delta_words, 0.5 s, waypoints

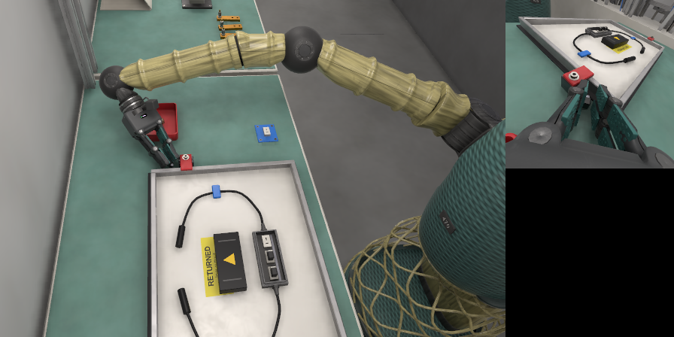R -152 783 651, 60 51 -62, -72 0 -70, 17. Camera 804, 7 78 63, 100 -9 0

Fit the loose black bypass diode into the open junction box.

R right 1 close 17
